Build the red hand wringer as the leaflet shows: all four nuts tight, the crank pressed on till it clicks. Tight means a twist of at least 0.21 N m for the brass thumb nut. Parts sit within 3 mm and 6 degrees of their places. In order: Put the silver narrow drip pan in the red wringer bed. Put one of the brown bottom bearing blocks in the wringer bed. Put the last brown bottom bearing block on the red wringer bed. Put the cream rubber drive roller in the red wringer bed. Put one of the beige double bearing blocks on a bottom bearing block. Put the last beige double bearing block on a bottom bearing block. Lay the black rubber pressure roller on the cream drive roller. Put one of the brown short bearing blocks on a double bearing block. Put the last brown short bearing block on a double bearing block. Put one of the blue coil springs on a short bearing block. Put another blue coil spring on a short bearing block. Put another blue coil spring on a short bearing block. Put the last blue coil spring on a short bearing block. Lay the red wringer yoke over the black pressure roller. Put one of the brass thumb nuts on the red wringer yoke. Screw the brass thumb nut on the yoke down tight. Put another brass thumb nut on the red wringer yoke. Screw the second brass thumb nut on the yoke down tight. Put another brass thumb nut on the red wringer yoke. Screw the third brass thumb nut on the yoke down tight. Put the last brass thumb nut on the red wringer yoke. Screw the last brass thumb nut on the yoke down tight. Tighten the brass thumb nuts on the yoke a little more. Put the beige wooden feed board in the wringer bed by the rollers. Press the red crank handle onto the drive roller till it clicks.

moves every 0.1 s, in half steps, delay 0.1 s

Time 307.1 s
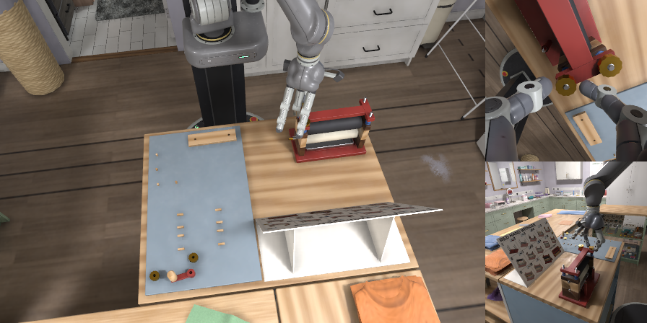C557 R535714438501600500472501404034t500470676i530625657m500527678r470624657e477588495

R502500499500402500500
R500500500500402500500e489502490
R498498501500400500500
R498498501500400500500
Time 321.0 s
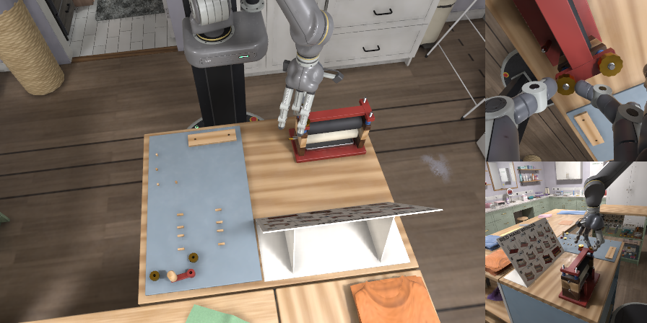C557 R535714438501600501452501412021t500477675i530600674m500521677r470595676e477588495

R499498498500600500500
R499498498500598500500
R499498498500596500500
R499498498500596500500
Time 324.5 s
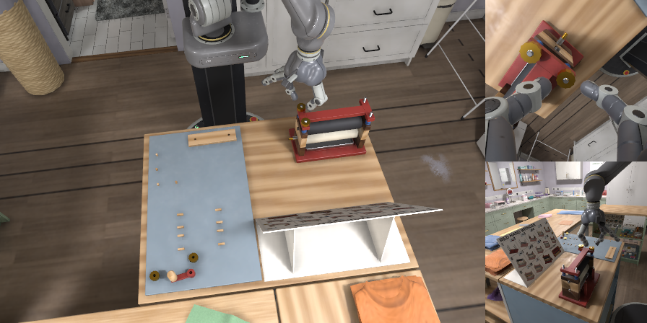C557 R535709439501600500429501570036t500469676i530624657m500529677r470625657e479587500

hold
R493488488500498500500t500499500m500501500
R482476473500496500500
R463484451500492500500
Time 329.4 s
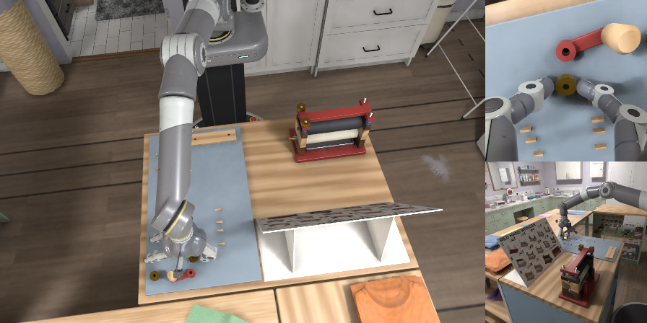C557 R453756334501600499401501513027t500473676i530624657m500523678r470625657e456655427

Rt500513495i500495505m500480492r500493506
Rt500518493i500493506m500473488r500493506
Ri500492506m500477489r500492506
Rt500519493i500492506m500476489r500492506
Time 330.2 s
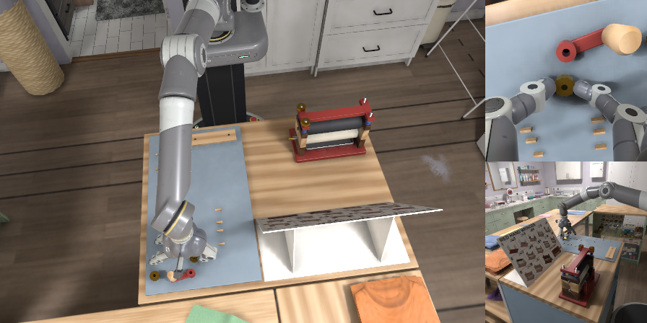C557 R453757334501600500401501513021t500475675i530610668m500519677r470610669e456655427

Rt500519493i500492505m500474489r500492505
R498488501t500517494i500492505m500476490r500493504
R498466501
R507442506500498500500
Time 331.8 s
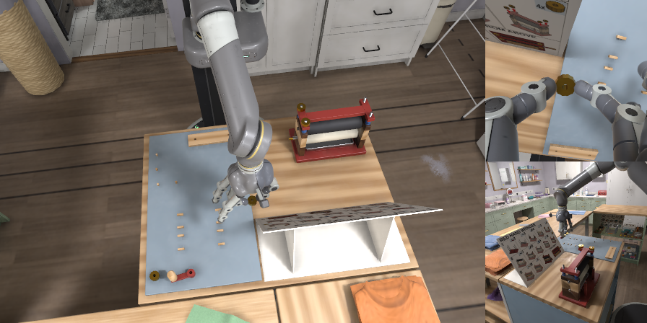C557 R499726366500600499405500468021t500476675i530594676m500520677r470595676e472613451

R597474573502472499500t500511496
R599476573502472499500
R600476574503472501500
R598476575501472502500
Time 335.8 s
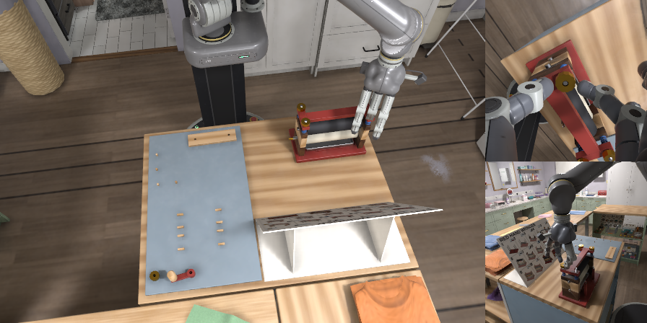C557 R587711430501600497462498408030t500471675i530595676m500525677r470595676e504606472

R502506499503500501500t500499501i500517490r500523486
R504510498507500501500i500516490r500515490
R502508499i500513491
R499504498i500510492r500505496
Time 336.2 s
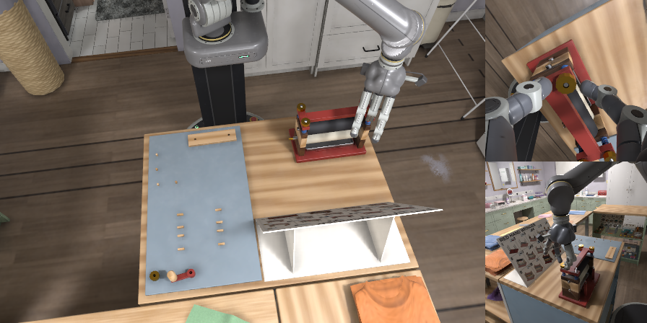C557 R587712430501600500462500408035t500470676i530614666m500528678r470617664e504608471

Ri500505495r500505496
Ri500503497r500505495
Rt500504500i500503498m500496500
Rt500505500m500495500
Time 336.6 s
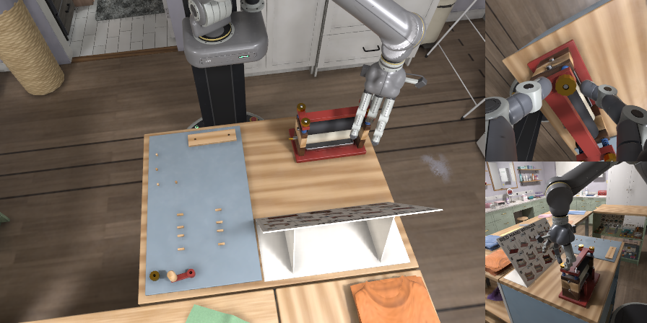C557 R587713430501600500462500408035t500470676i530624658m500528678r470622659e505608470

Rt500505500m500495500
Rt500505500m500496500
Rt500503499i500499501m500495498r500500501
Rt500510496i500496504m500484494r500496504
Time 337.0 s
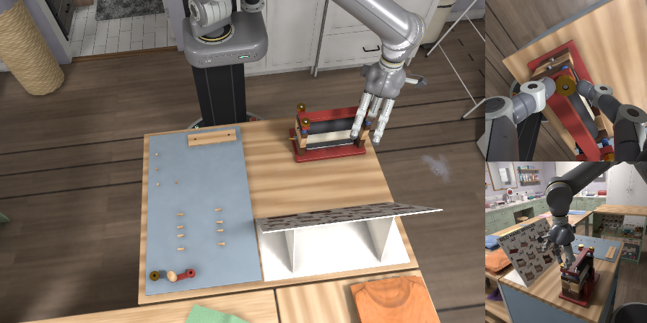C557 R587713430501600500462500408025t500475676i530625657m500523678r470624657e505608470

R500500500500506500500t500517493i500493506m500474489r500493506
R500500500500542500500t500518493i500492507m500473488r500493506e501500502
R500498500500582500500i500490508r500492506
R498500501500598500500i500493505m500474489r500492506
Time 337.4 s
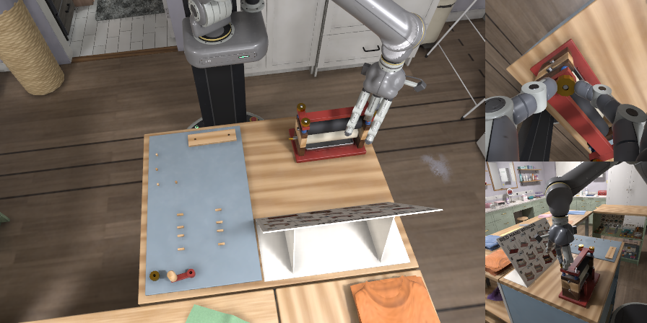C557 R587713430501600500442500419020t500477675i530616664m500520677r470618663e505608471

R499500503500600500500i500494504r500492506
R499500503500602500500i500496503r500492505
R499500503500602500500t500516494i500495503m500475489r500492505
R499500503500582500500m500475490r500493504
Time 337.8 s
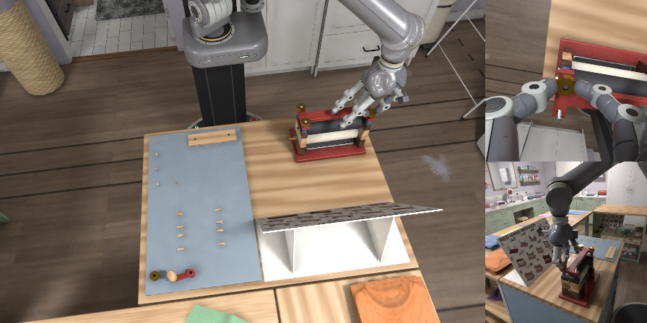C557 R587713431501600500401501484020t500477675i530610669m500520677r470608670e507607475

R500500500500540500500i500498501m500476490r500493504
Ri500497502r500494503
Rt500515495i500496502
Ri500497502r500496501
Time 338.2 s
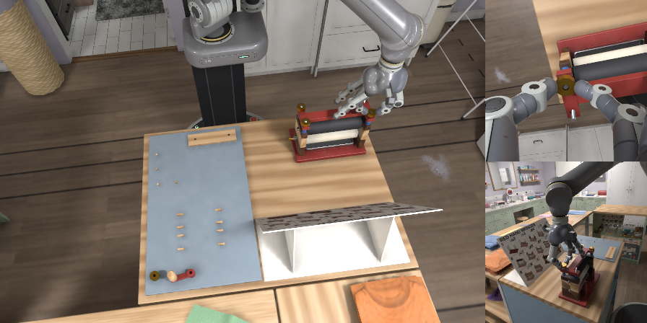C557 R587713431501600500401501512020t500477675i530605672m500520677r470600674e509606477

Rt500508497i500500499m500486495r500499500
Rt500501500i500503498m500499500r500502499
Rt500499500m500501500
Rt500498500m500502500
Rt500497500i500501500m500503500
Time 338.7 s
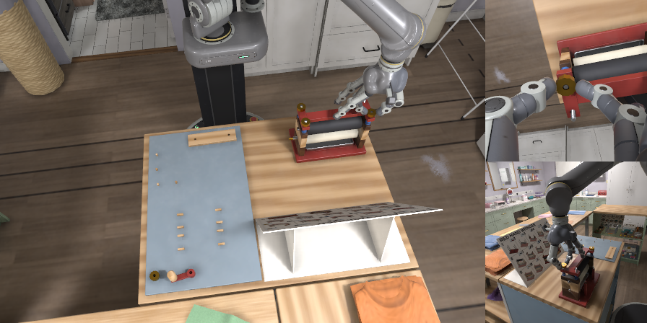C557 R587713431501600500401501511025t500475675i530605672m500523678r470600674e509606477

R498500501
Rt500498500
Rt500498500i500508494m500502500r500511494
R499498498500480500500i500513490m500502500r500516490
R499498498500438500500t500498500i500514489m500502500r500516489e488504483
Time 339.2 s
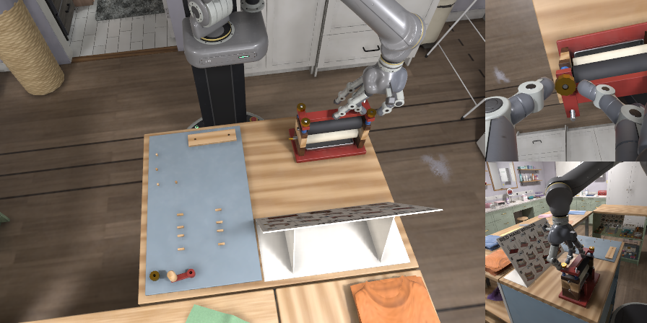C557 R587713431501600500401501511030t500472675i530607671m500525678r470603673e509606478

R500500500500408500500i500511491r500514490
R499500498500398500500i500507494r500510492
R500500500500398500500
R500500500500398500500i500503498
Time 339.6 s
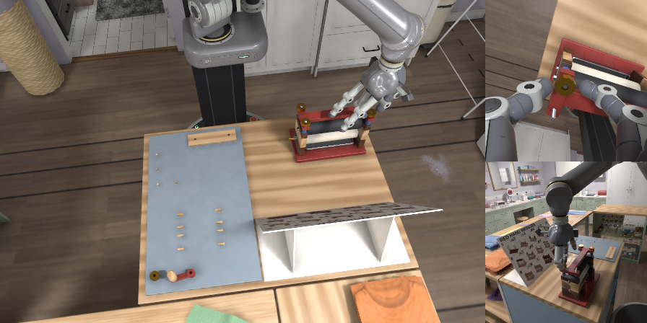C557 R587713430501600500413501451033t500471675i530622659m500527678r470621660e506607474

R500500500500398500500e485506476
R500500500500398500500r500501499
R500500500500398500500
R501500502500398500500
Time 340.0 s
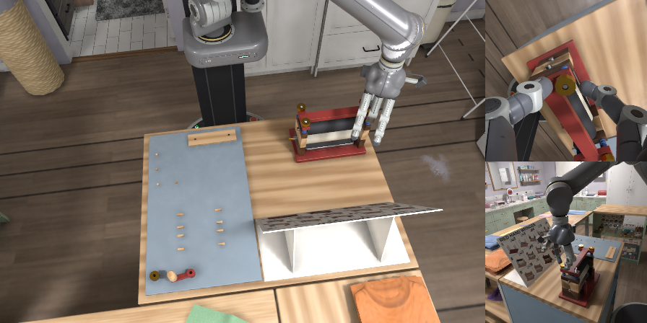C557 R587713430501600500474500404033t500471675i530625657m500527678r470624657e504609469

R500500500500400500500
R500500500500400500500
R498500501500398500500e488512477
R499500503500398500500
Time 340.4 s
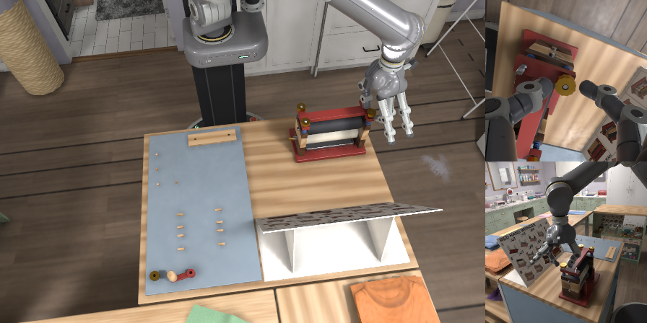C557 R588713430500600500550500414033t500471675i530625657m500527678r470625657e501610465

R500500500500402500500e485516471
R500498500498404501500
R499500498498404501500
R501498502501402502500
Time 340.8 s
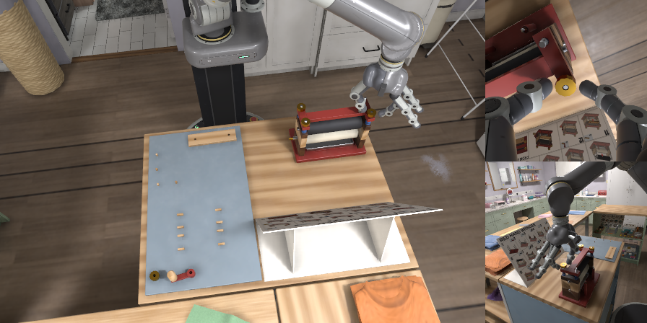C557 R588713430500600500597500474033t500471675i530625657m500527678r470625657e498613460

R500498500501402502500e490516478
R500500500500404500500
R498502501500404500500
R500500500500402500500
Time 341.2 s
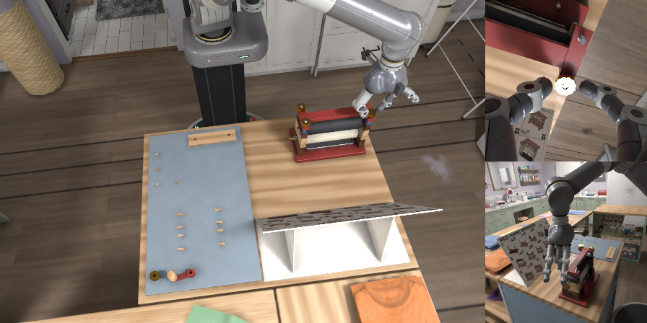C557 R588713430500600500588500548033t500471675i530625657m500527678r470625657e496616456

R500500500498402501500
R500500500498404501500e493514483
R499500503500404500500
R499500498500404500500
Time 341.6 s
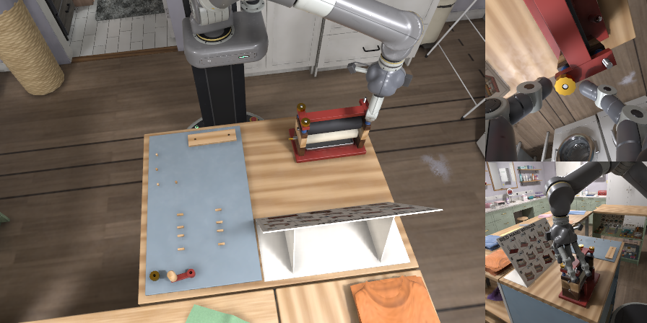C557 R588713431500600499521501598033t500471675i530625657m500527678r470625657e494619452

R500500500500428500500
R501500502500470500500
hold
hold
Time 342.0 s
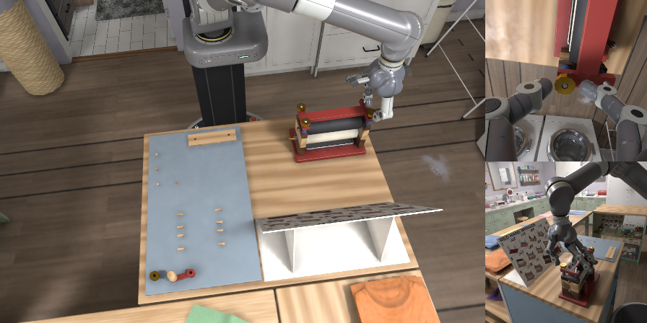C557 R588713431501600499479501598033t500471675i530625657m500527678r470625657e493620451

Rt500504500m500496500
hold
Rm500496500
Rt500504500m500496500
Rt500502500i500499501m500496499r500499501
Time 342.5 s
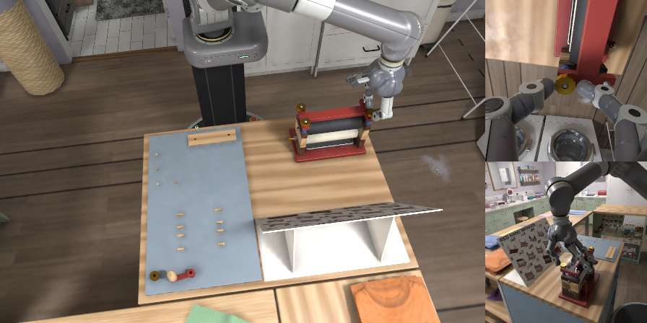C557 R588713431501600499480501598027t500474675i530625657m500524678r470625657e493620451

Rt500510497i500496503m500485495r500494505
Rt500518493i500493506m500473488r500493506
Rt500521491i500493506m500469485r500492506
R498500501500510500500t500520492i500492506m500471487r500492506
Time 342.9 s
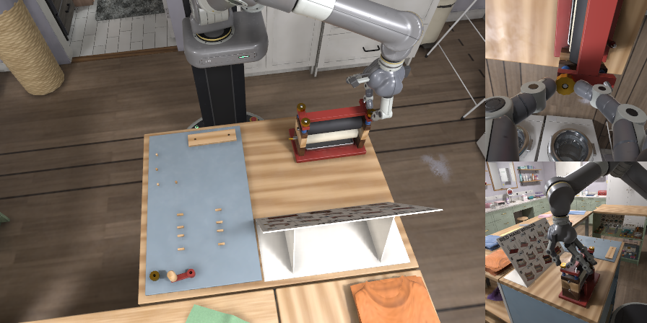C557 R588713431501600499480501598021t500476675i530621660m500520677r470620661e493620451

R500500500501550502500t500519493i500492506m500473488r500492506e517472534
R500502500501588502500t500518494i500492506m500474489r500492505e536450567
R499500498500602500500t500517494i500492505r500492505e531454567
R497498499499602498500t500516494i500493504m500476490r500492505
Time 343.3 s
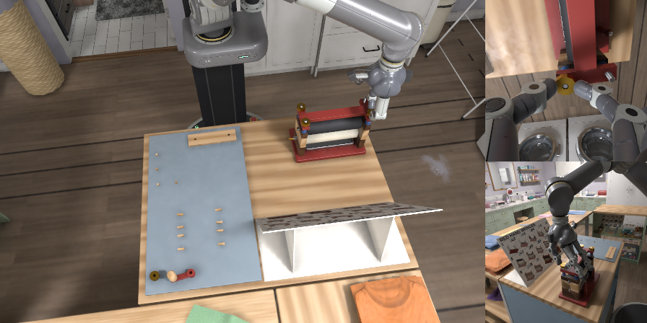C557 R588713431499600499516501599020t500477675i530612667m500520677r470611668e497614458

R497500499500600500500i500497502m500477490r500492505
R497502499500600500500t500514495i500495503m500478491r500492505
R499502498500602500500m500479491r500493503
R497500499502602499500t500513495i500497501m500479492
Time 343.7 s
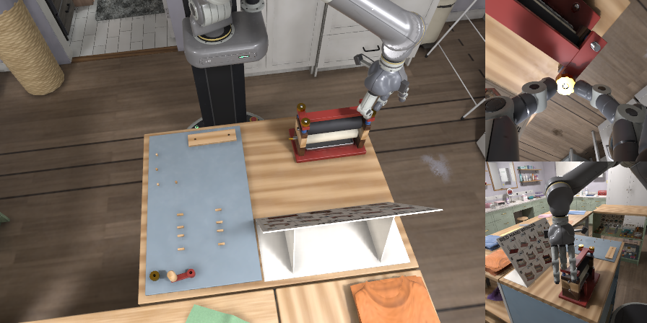C557 R588713430499600499582501558020t500477675i530606672m500520677r470601674e501610465

R499502498502602499500i500498501m500480492r500497501
R500502500500602500500i500498501r500498501
R500502500500602500500t500513496i500496502
R499504498500602500500i500497501
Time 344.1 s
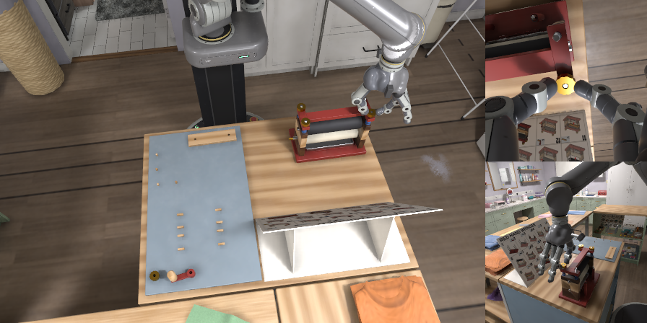C557 R588713430500600500598500482020t500477675i530601674m500520677r470596676e504608470

R500502500500602500500
R500502500499602498500i500498501
R500502500499602498500t500512496i500497501m500481493
R500502500500602500500
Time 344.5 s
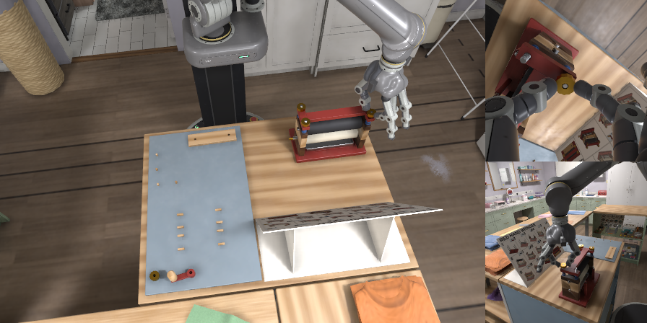C557 R588713430500600500556500417020t500476675i530598675m500520677r470595676e507607474

R502502499500602500500m500482493
R500502500500602500500m500483494
R500502500500602500500t500511496
R500502500500602500500
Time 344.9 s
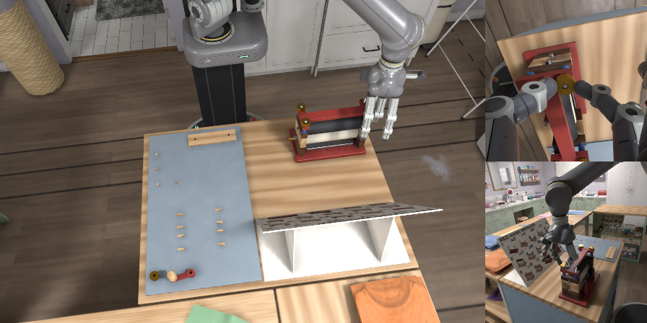C557 R587713430500600501479501402020t500476675i530595676m500520677r470595676e510606479

R500502500500602500500
R500502500500602500500e509500516
R500502500498602501500
R499502498498602501500
